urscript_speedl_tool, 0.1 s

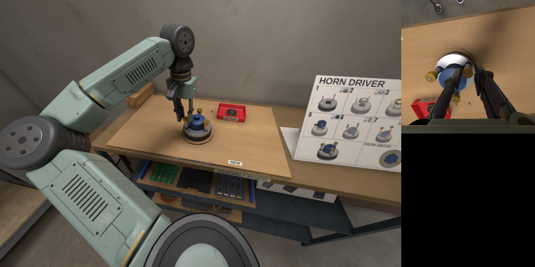R -60 318 417, 0 100 0, -94 0 35, 27. Base. Camera 436, 0 70 71, 100 0 0

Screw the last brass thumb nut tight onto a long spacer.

speedl(in_tool([0.000, 0.000, 0.000, 0.01, 0.04, -1.52]), a=5)
rq_move(197)
set_base([0.000, 0.000, 0.00])
